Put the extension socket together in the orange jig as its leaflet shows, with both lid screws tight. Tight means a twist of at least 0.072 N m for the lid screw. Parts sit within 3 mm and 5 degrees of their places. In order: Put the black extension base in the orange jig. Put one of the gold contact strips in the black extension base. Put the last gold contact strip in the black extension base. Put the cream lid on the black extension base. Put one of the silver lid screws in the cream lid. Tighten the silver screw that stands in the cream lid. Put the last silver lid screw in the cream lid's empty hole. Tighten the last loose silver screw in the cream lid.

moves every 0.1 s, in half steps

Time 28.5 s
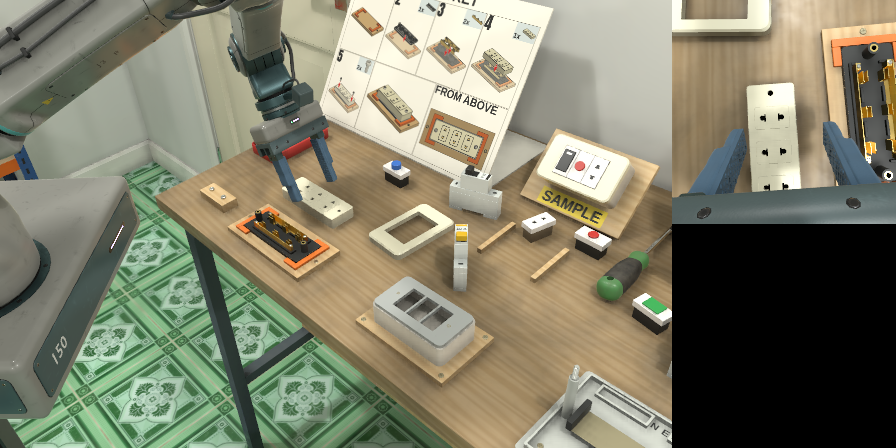C538 R483647467528591469426499433063e472536416

R512510519
hold
R500500500
hold
hold
R500506500
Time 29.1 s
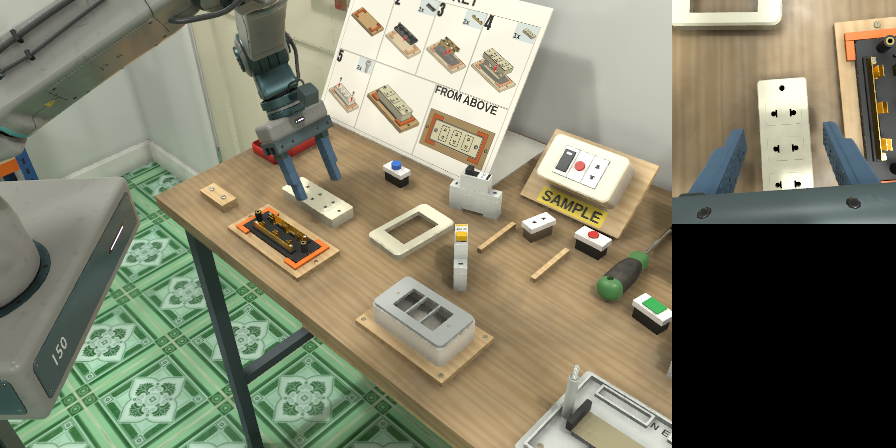C538 R484648469528591469426500432063e472538417

R501514497500502500500
R503524497
R502528499500502500500
R500522500
R499514498
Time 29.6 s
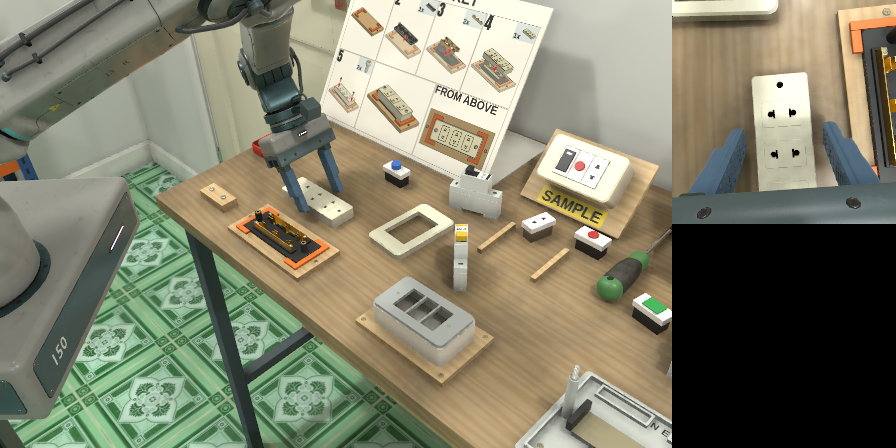C538 R484654468527591469425500434063e473542419

R501506497
hold
hold
R500500500500500500477
hold
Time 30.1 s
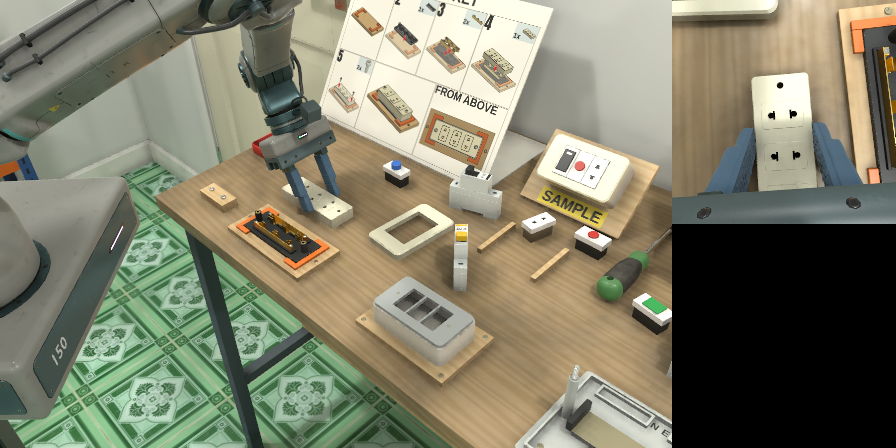C538 R484654468527591469425500434046e474542419

hold
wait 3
R500496500
R499490498
R496478491501500502500
R489466479500500504500e498474470
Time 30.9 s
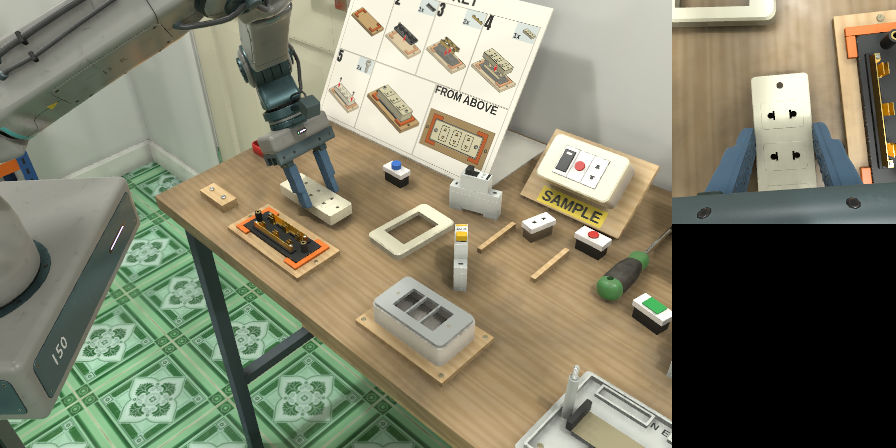C538 R483651467527591469425499434046e473540418

R476456456499500507500e495460454
R468450436497500508500e489448444
R461462421496498511500e487450436
R460478417496498511500e489462439
R468496437497500508500
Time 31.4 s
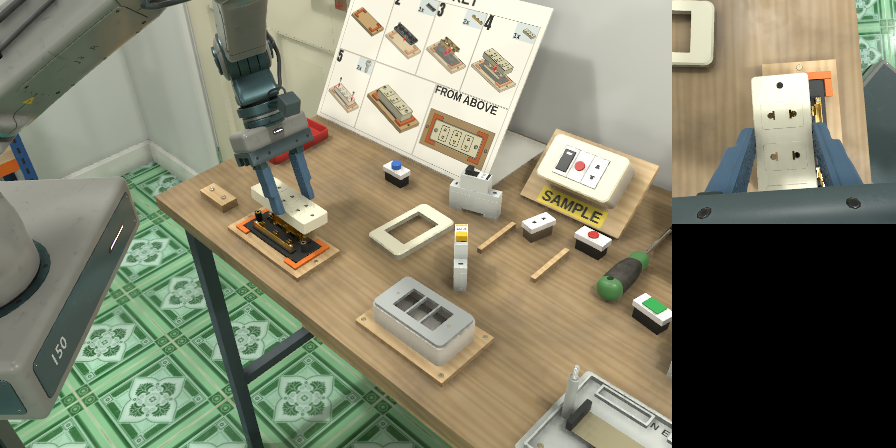C538 R474641448520592467426492433046e471528403

R479506461
R490510482499500503500
R498510494
hold
hold
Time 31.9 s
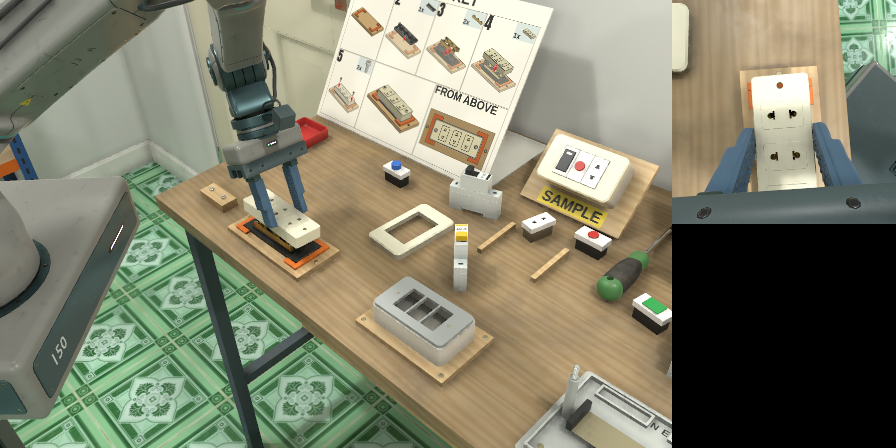C538 R473643445518593467427490433046e471528400

hold
hold
R497502503
R493504505
R495504504
R498506501
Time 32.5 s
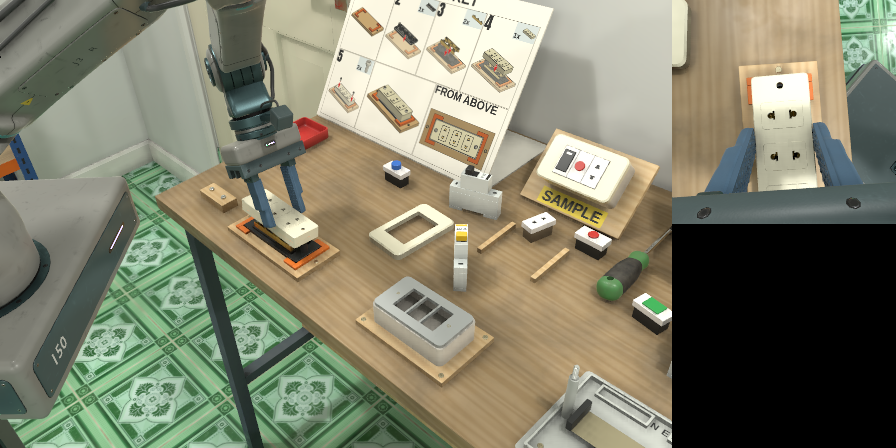C538 R472644446518593467427491433046e471529401

R500510500
R500512500
R499510503
R497508503499500498500
R497510503496500495500
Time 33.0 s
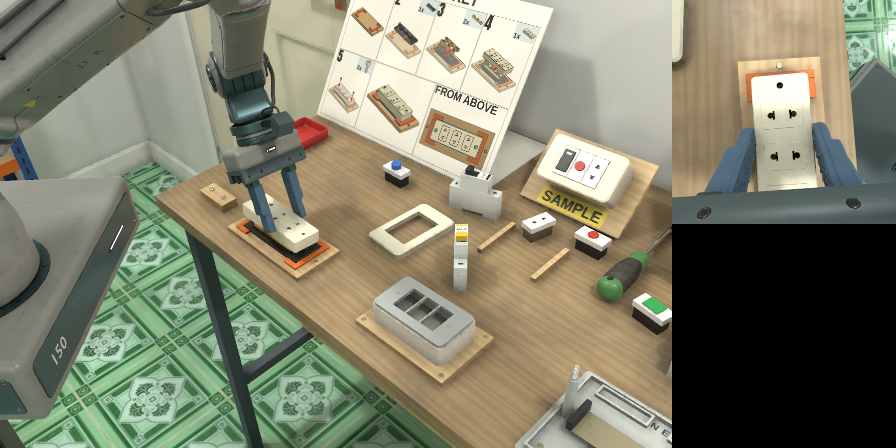C538 R472647446519592467427491433046e472530403

R498514501492498492500
R498510501
R497506499
R497502497
R497502497502500499500
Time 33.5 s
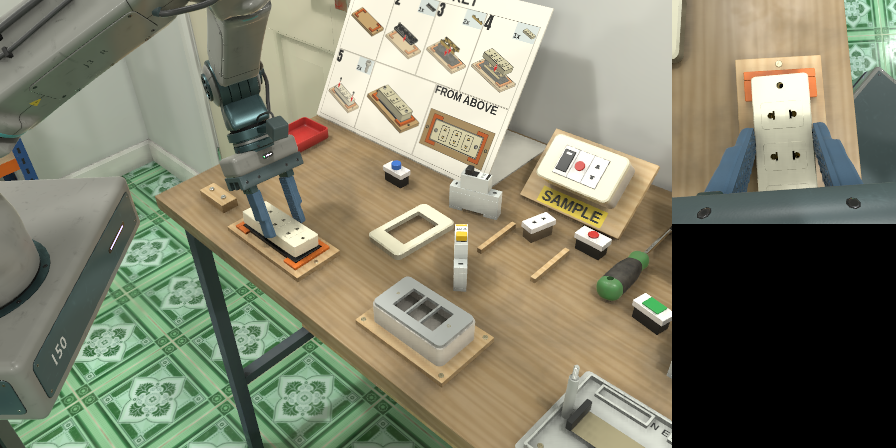C538 R471649446522590464427491433046e472532407

R497504497506500493500
R495506498510500489500
R497504499508500492500
R498504501
hold
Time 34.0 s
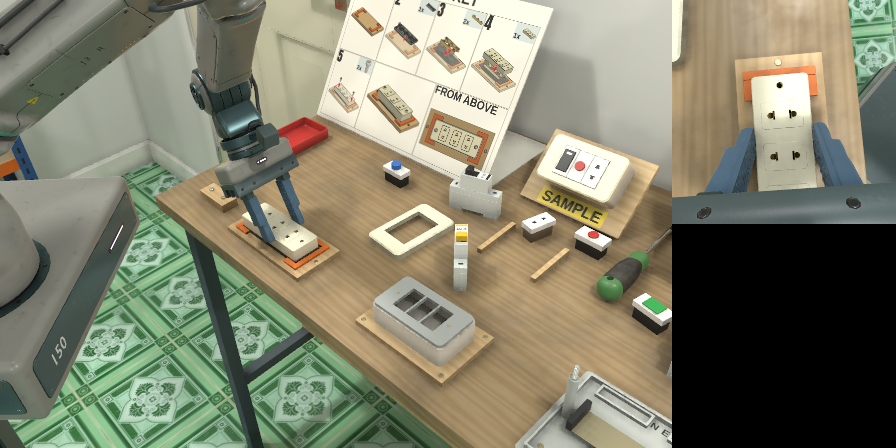C538 R471650446528591469426500433046e472531406

hold
R500500500500500500500
hold
hold
hold
R500500500500500500514
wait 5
R500496500
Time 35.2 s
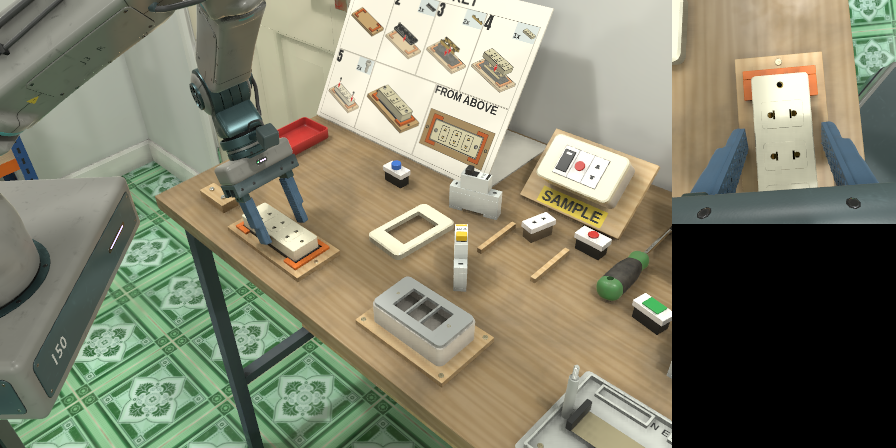C538 R471650446528591469426499433060e471531406

R498490501
R494480502500494500500
R492474508502486504500
R481474526506464508500
R464480544508440514460e491482484
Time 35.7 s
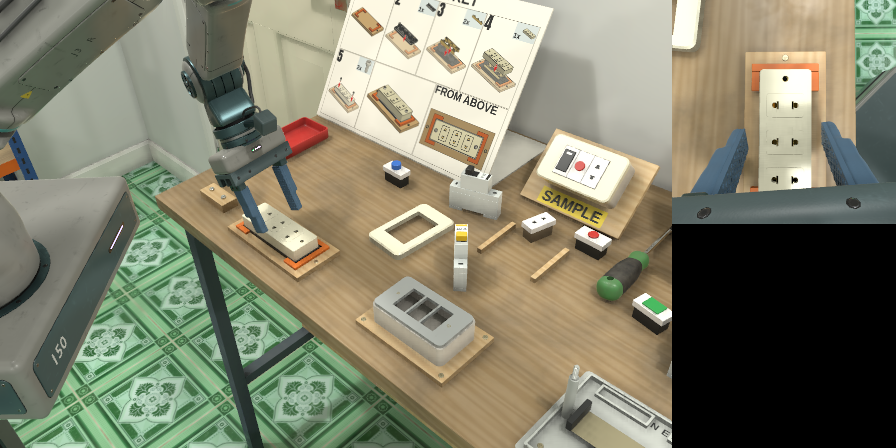C538 R469645449529592475436499423060e469526405

R447490560509418520500e498494486
R437498571509404525500e505506491
R432502573506400528500e511516500
R433504571499400529500e517526508
R436512565494402527500e520542522
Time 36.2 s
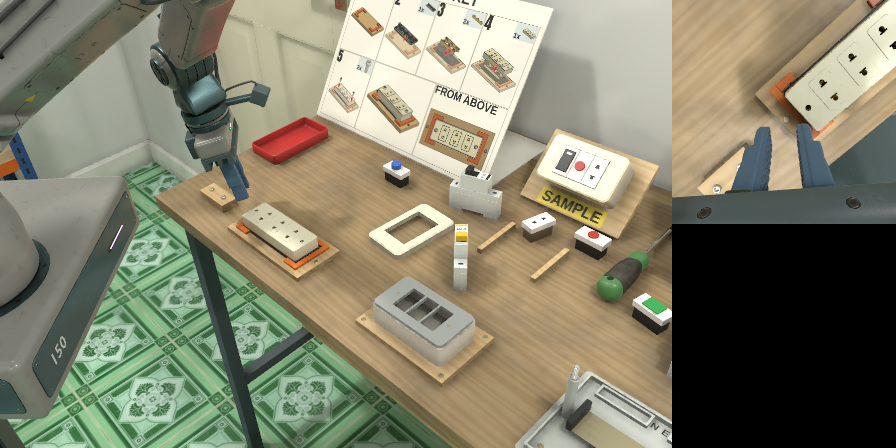C538 R452644467515599501518498402020e470528404

R443518555492410523500e522550530
R458520540493432518500e517546530
R475518522494456511500e512534523
R489510509498478505500
hold
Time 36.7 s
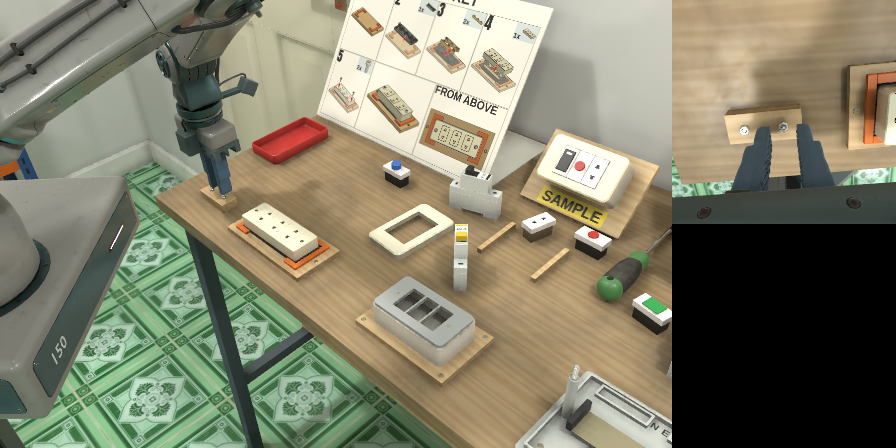C538 R442648476500600500567500426020e474538411

R499500498500500500500
hold
hold
R500506500
R500512500
R500518500
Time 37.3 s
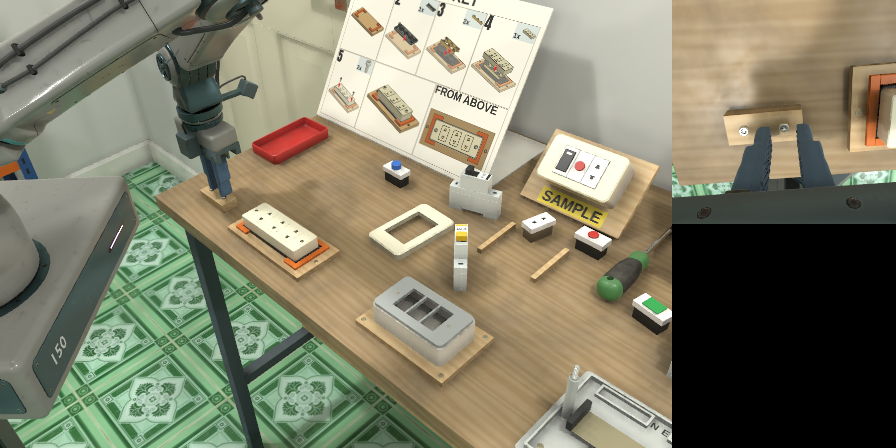C538 R442650476500600500568500426020e475539411

R502522499
R502518499
R500510500
R500504500
hold
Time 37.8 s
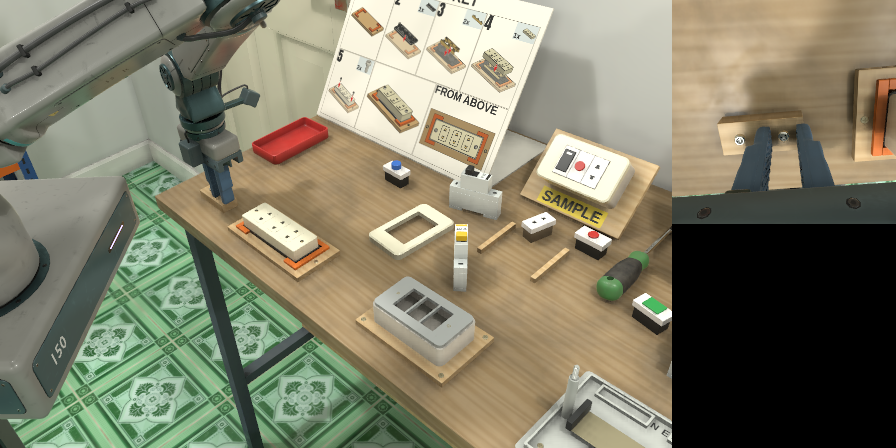C538 R442653476500600500567500426020e475541413

hold
R500500500
R500498500500500500480
hold
hold
hold
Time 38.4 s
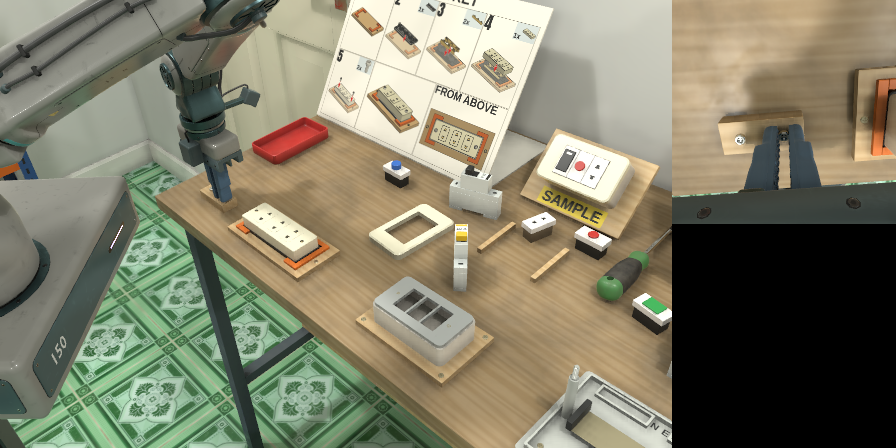C538 R442653476500600500568500426008e475541412

hold
hold
R500496500
R500492500
R500486500
R499482498
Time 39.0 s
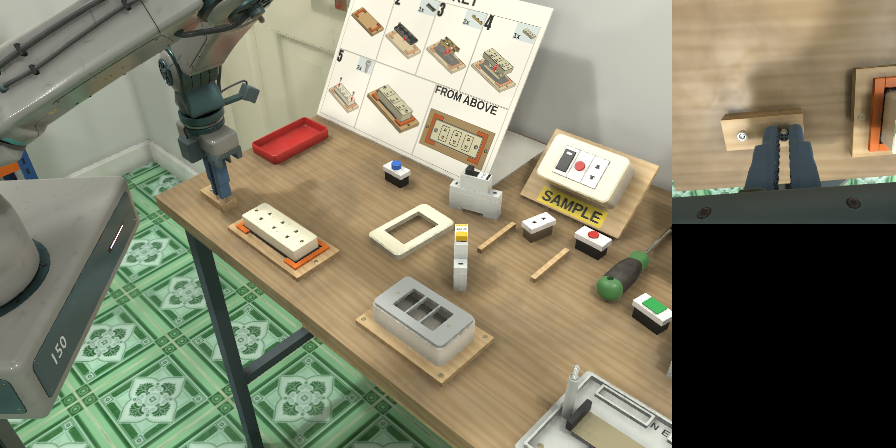C538 R442651476500600500567500426008e475540412

R501478497
R506474493
R519470479e499484463
R535470461500498500500e501482441
R551478443e500482424
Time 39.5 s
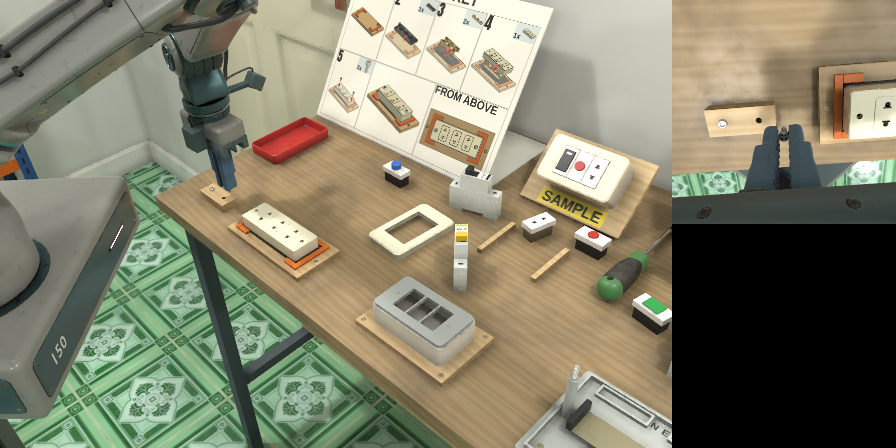C538 R448643470500600500568500427008e474535403

R561488434498498501500e499486418
R553498442498498501500e499494433
R539504459e500498454
R519508479e502502480
R506508493
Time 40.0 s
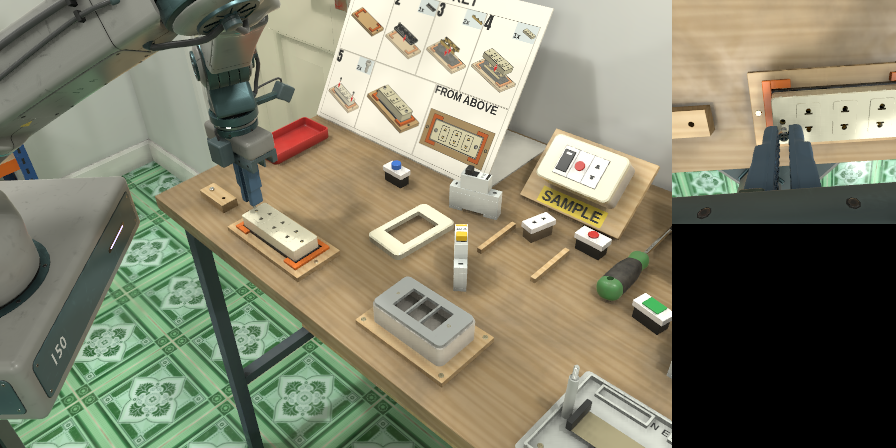C538 R458644458500600500569500427008e474533388

hold
hold
hold
R501502502
R502504506
R502508506
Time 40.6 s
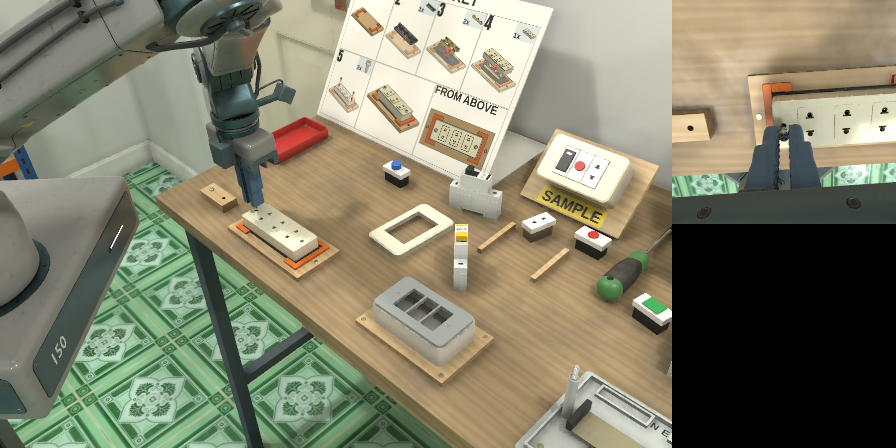C538 R459644459500600500569500427008e475534389

R501510502
R500510500
R500510500
R500510500
R500510500
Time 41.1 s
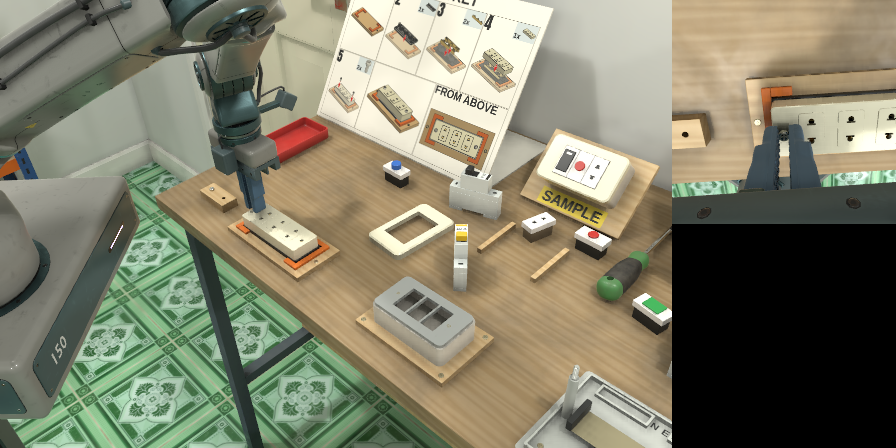C538 R459647459500600499569499427008e476536390

R500508500
hold
hold
R500504500500548500500
R500504500502598499500e495490509
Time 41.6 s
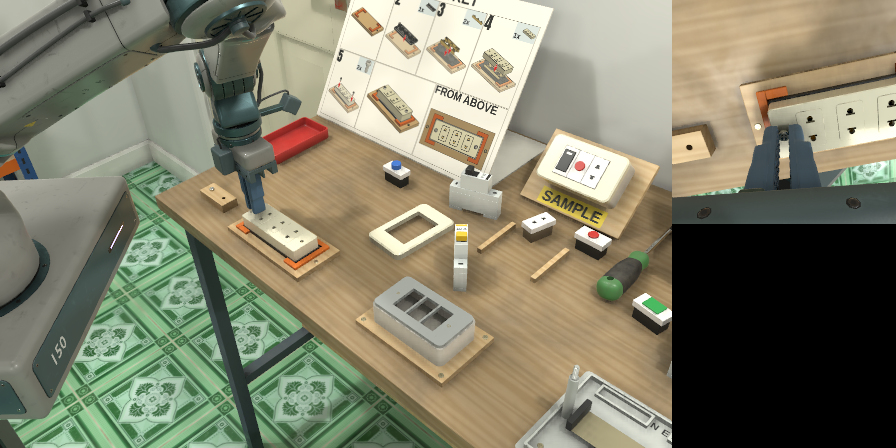C538 R459648459500600500549500413008e475535391

R500504500502616499500
R500504500503618501500
R500504500503620501500e492488512
R500504500502620499500
R500504500503620501500
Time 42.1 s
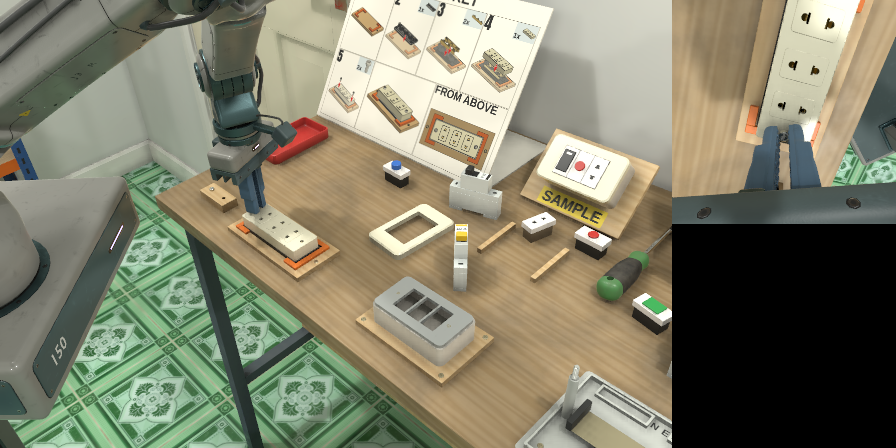C538 R459648459500600500444500417008e473530394

R498504501503620501500e488482518
R498504501501620502500
R498504501501618502500e487482521
R498504501502618499500
R498504501503620501500e484480522
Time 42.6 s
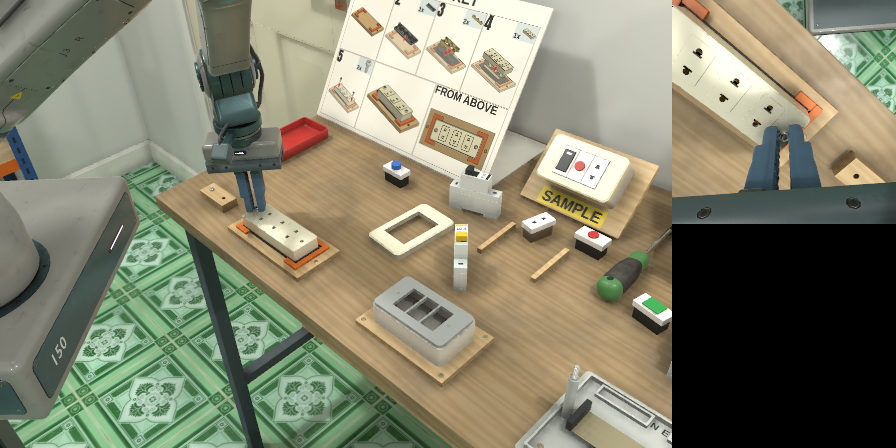C538 R459648459500600500401500514008e468524399

R498504501503620501500
R498504501503620501500e483480525
R498504501503618501500
R498502501503618501500
R498502501503620501500
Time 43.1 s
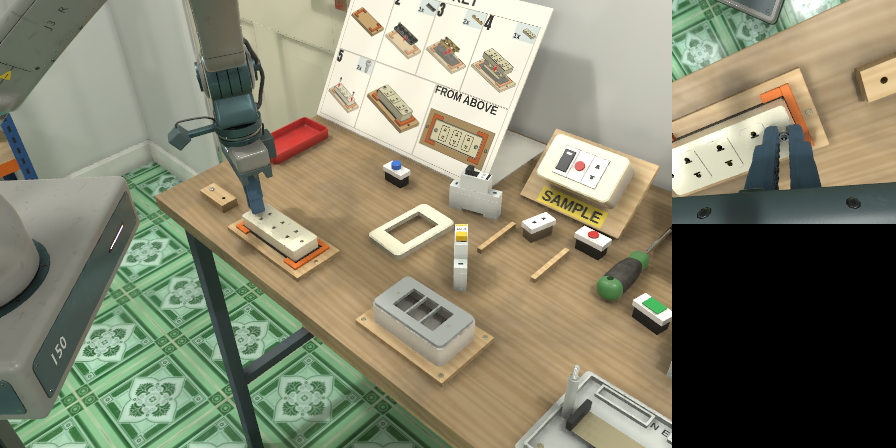C538 R459648459500600500470500595008e462517406

R498502501503620501500e476480530
R498502501503618501500
R498502501503618501500
R499502503503618501500
R499502503503620501500e468484536
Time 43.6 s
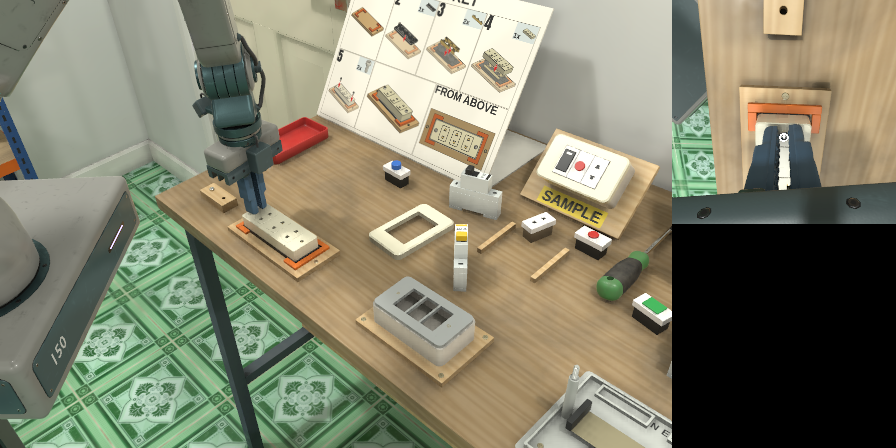C538 R459648459500600500572500569008e454511415

R496502502503620501500e454480550
R497502503503618501500e437476571
R497502503503618501500e432482575
R497500503503618501500e436490569
R499500503500618500500e441496565
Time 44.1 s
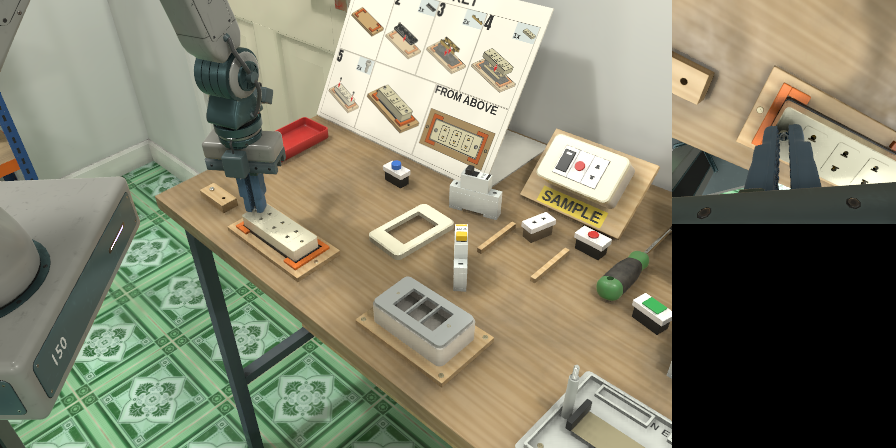C538 R459648459500600500594500465008e439507431

R499500503500610500500e447500558
R499500503502570499500
hold
hold
hold
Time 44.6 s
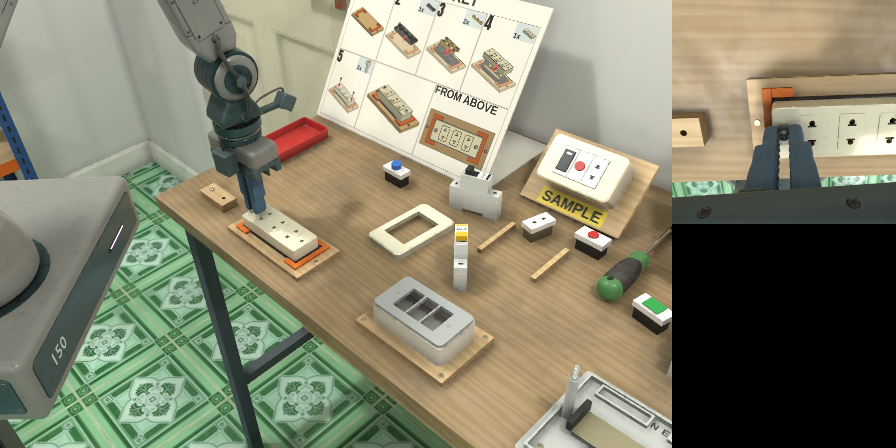C538 R459648459501600499571499430008e432507439

R499500503500450500514e495502504
R499500503500402500509
R499500503500382500500
R500500500499382498500
R500500500499382498500
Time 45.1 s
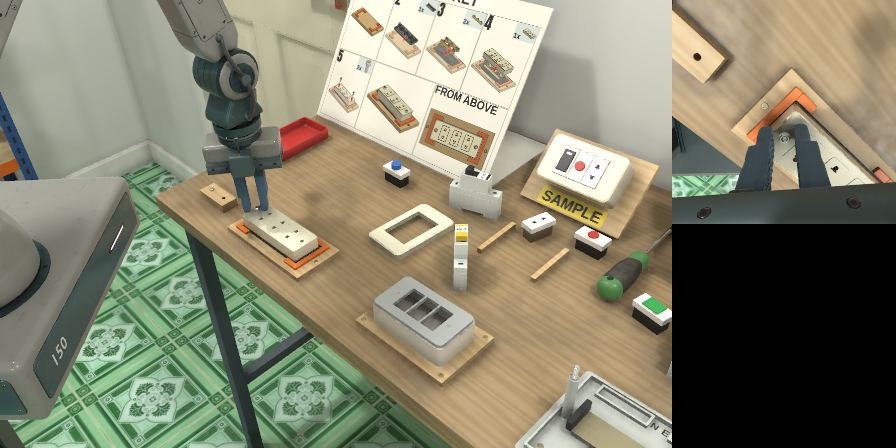C538 R459648459501600500599499515017e435506436

R498500501497382499500
R502500499498384501500
R500500500498384501500
R499500498499382498500
R499500498499382498500
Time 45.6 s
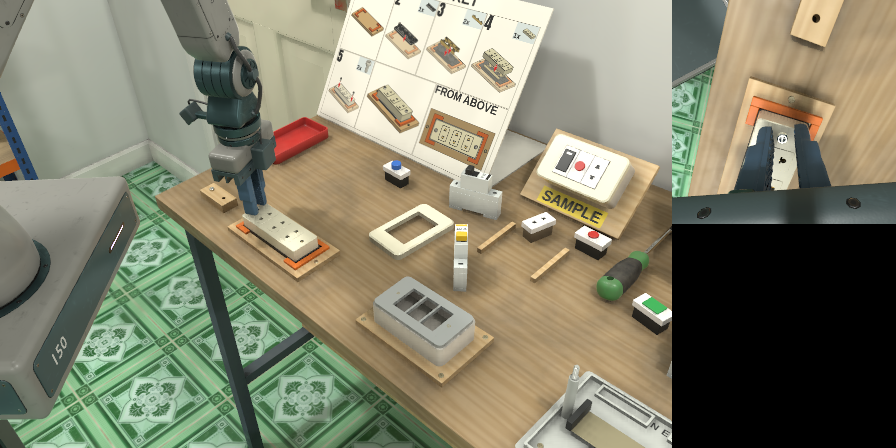C538 R459648459501600501530499596017e441507429

R500500500498384501500e535508465
R500500500498384501500
R502500499497384499500
R499500498499384498500e534514463
R499500498499384498500
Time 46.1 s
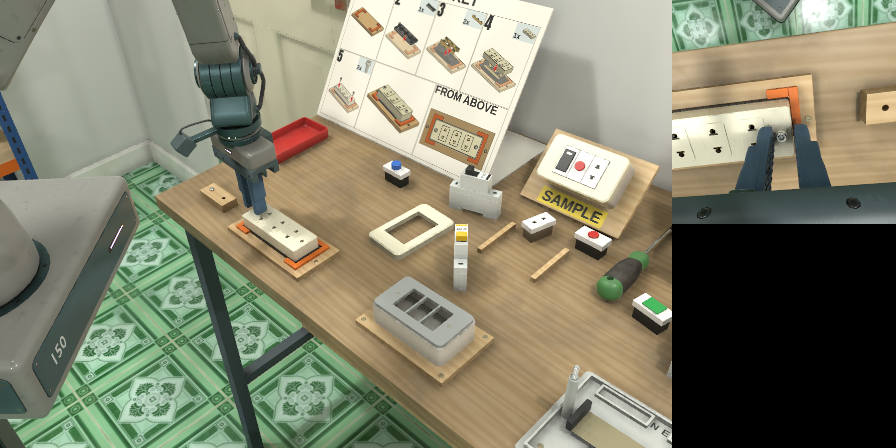C538 R459648459500600500428500569017e450509420

R501500497497382499500
R498502501498382501500
R500502500498384501500
R501500497497384499500
R500500500499382498500e531524465
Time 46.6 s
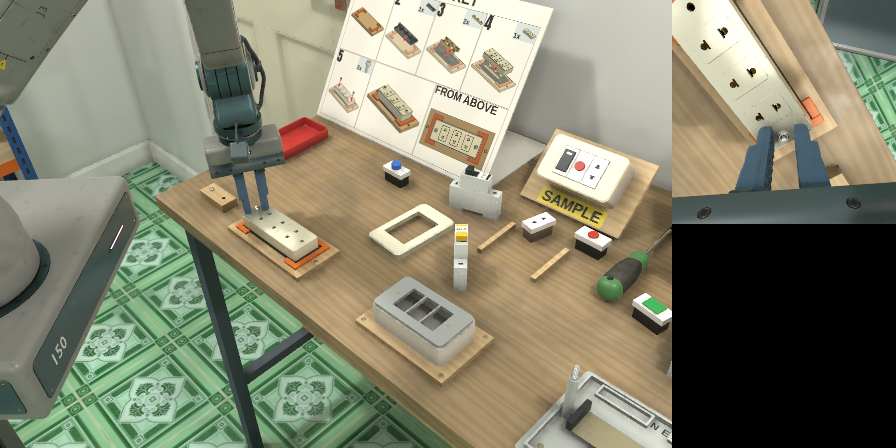C538 R459648459500600500406500465017e459514411

R500500500498382501500
R502500499498384501500
R500500500499384498500
R498500501499382498500
R499500498498382501500e523528473
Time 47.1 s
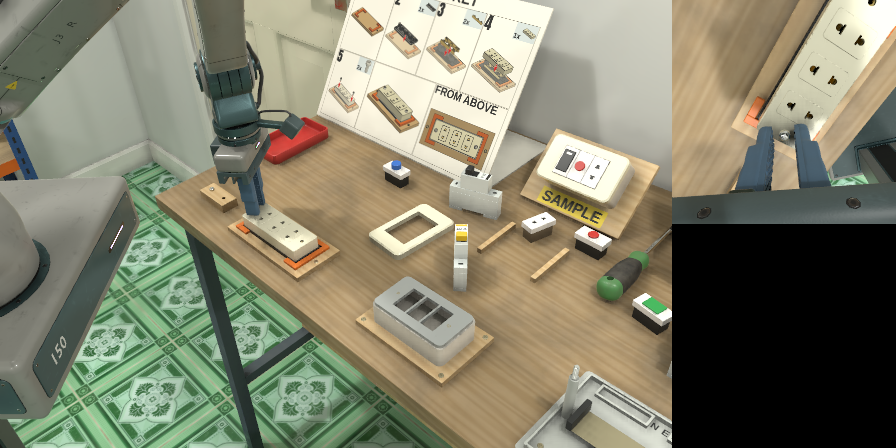C538 R459648459500600500490500400017e466521403

R501502497498382501500
R502502499497382499500
R500500500497390499483e516522482
R498500501500432500500
hold
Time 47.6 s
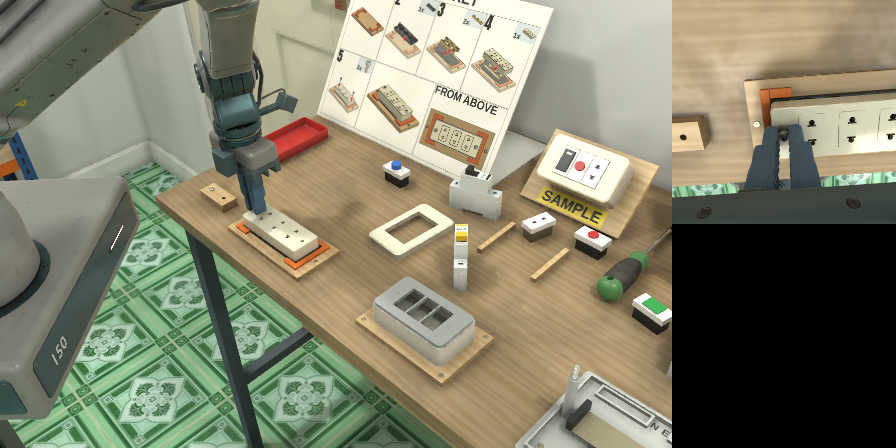C538 R459648459501600500569499428008e470527397

hold
R498500501500508500500
R500500500501550502500
R500500500503594501500
R500500500502614499500e485480520
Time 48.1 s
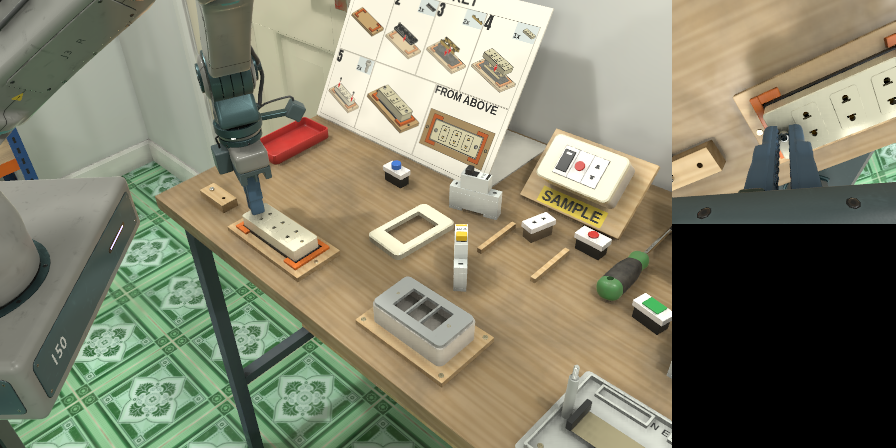C538 R459648459500600500528500404008e469525399

R500500500500616500500
R500500500503618501500
R500500500502618499500
R499500498502618499500
R500500500503618501500
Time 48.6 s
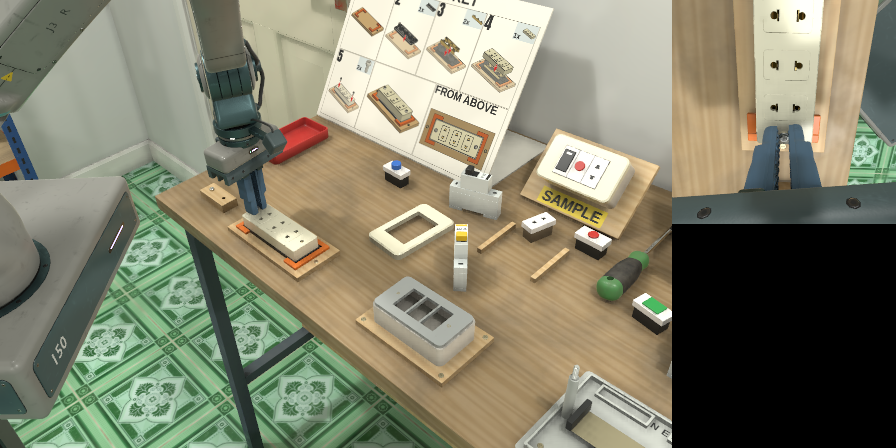C538 R459648459500600500426500433008e463518406

R500500500503618501500e478482525
R500500500501618502500
R499500498501618502500
R499500498500616500500
R498500501500616500500
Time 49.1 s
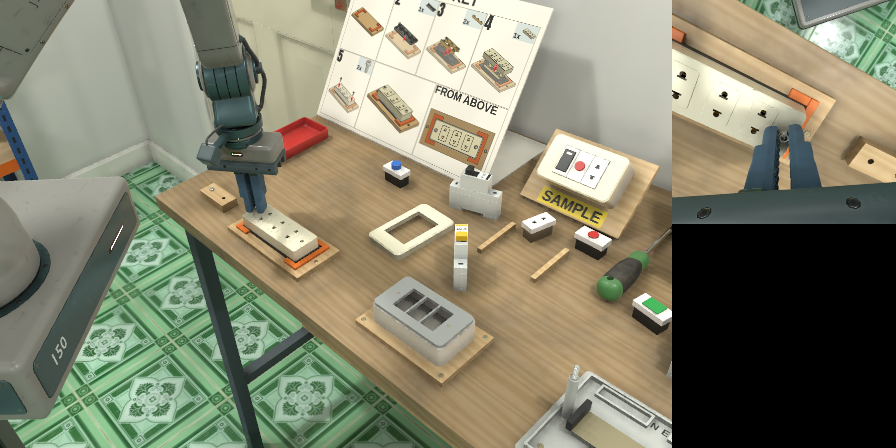C538 R459649459500600500407500537008e455512414

R498500501503618501500
R498500501503618501500
R498500501501618502500
R498500501501618502500e473490529
R498500501503616501500
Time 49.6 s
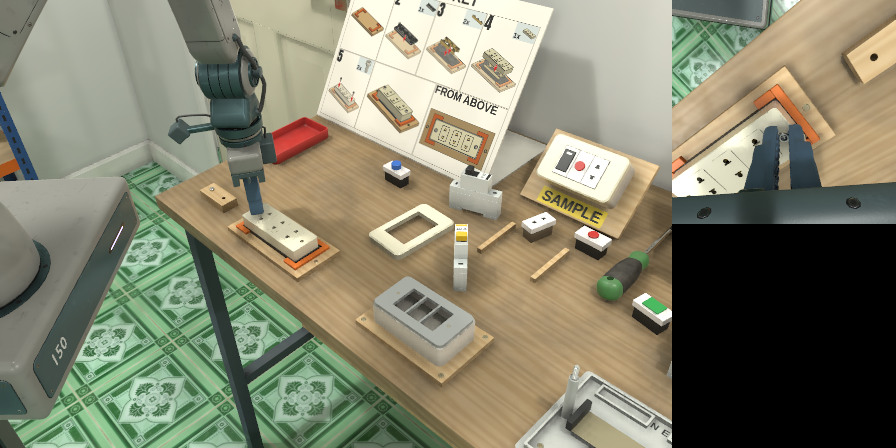C538 R459649459500600500493500600008e447508424

R498500501503616501500
R498500501503618501500
R498500501503618501500
R498500501503616501500
R498502501501616502500e480498524
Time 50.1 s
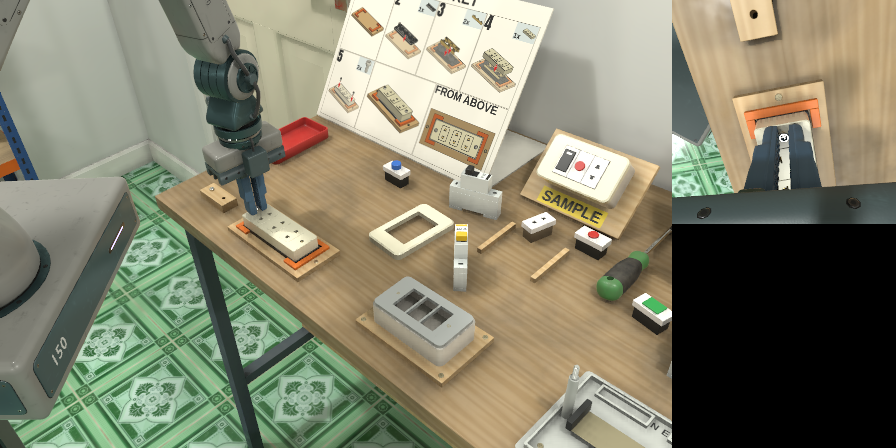C538 R459649459500600500586500550008e439507432

R498502501501616502500
R498502501503616501500
R498502501503618501500
R498502501501618502500
R498502501501608502500e464506542
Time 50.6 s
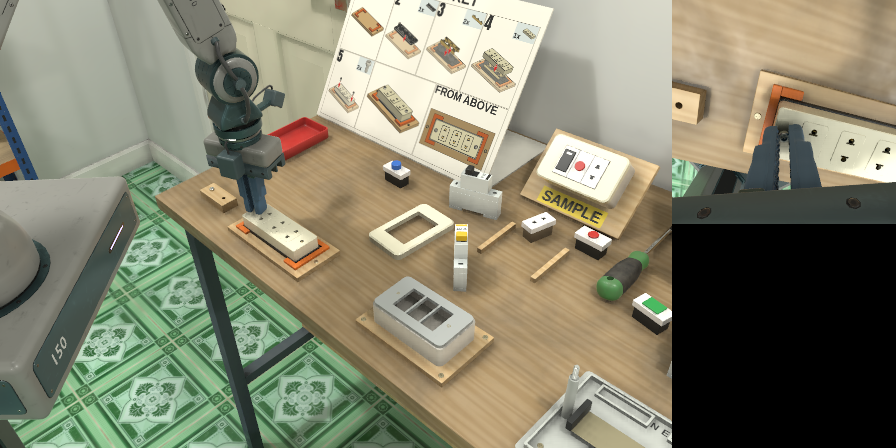C538 R459649459500600500583500445008e432507439

R498502501500566500500
R498502501500522500500
hold
hold
hold
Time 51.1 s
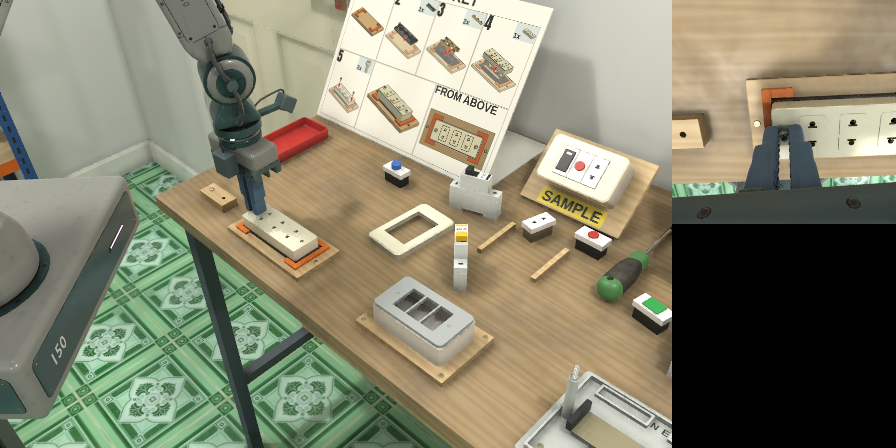C538 R459649459501600500571499429008e428507443

R498502501500448500514
R498502501498398501509
R500502500497380499500
R500498500499380498500
R500498500500382500500
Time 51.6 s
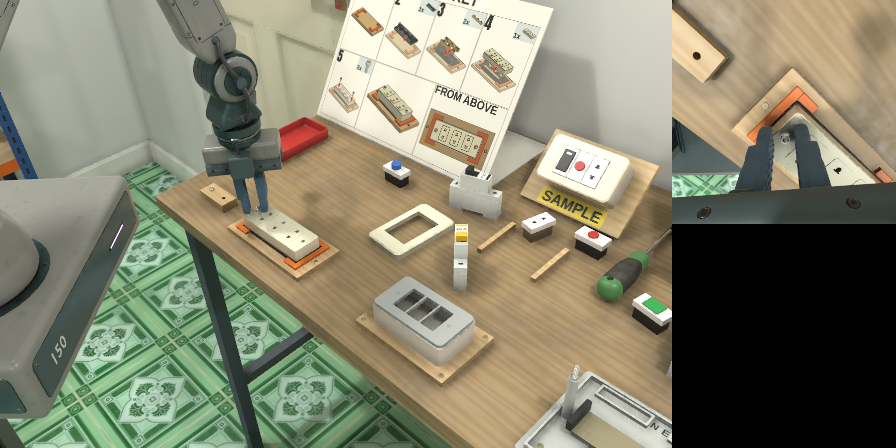C538 R459649459501600500599499515017e433507439

R500500500500382500500
R500500500497382499500
R499500498497384499500
R500500500500384500500e531502467
R502500499500384500500
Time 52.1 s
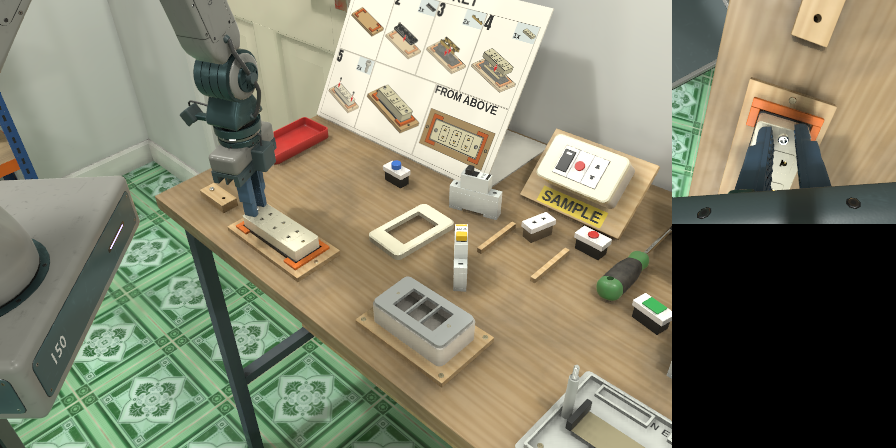C538 R459649459500600501530499595017e440507431

R502498499497384499500
R498498501497382499500
R498500501497382499500e532508464
R501500497500384500500
R501500497500384500500
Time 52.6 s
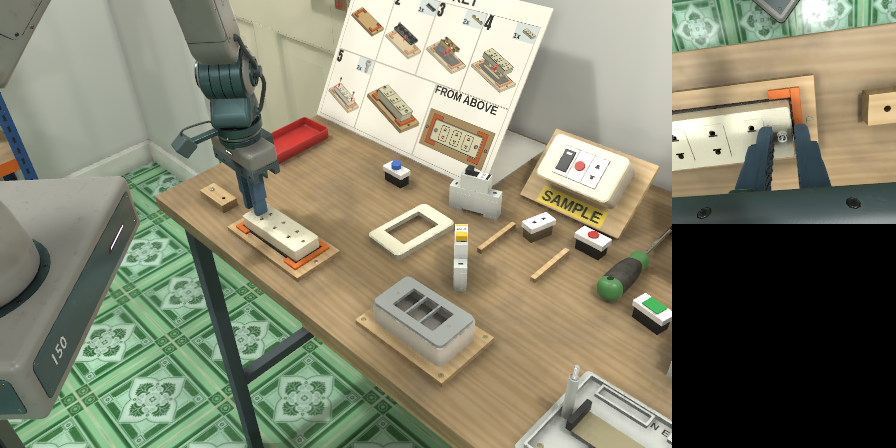C538 R459649459500600500427499569017e448509422

R499500498497384499500
R498500501497384499500
R500500500498384501500
R502500499500382500500
R500500500499382498500
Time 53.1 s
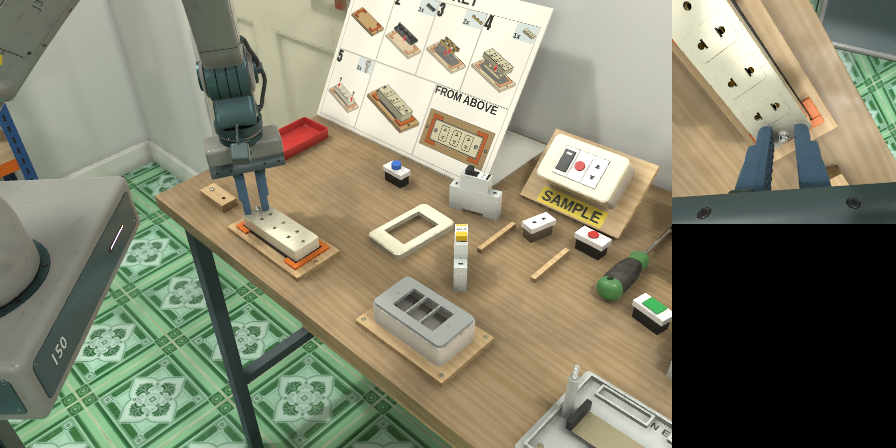C538 R459648459499600500406500465017e457513413

R500500500497382499500
R500500500497382499500
R502500499500384500500e531526465
R499500498498384501500
R500500500497382499500
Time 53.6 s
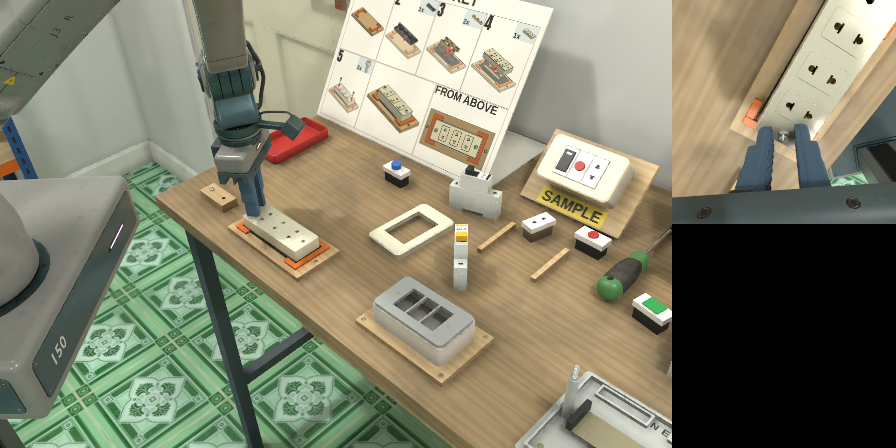C538 R459648459500600499490499400017e465519404

R500500500499382498500
R498500501498382501500e520526472
R500500500498390501483
R500500500500432500500
hold
